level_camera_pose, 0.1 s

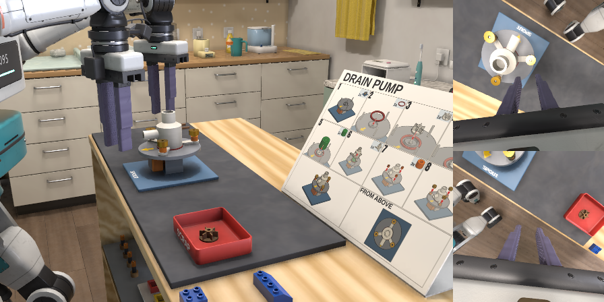R -204 254 813, 0 100 0, 74 0 -68, 34. L -157 262 1101, 0 100 0, -87 0 49, 32. Camera 416, 0 32 95, 100 0 0
R449563453500600500574500432034 L461565525500600500413500549032

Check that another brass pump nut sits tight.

L466565526501600500409501541032
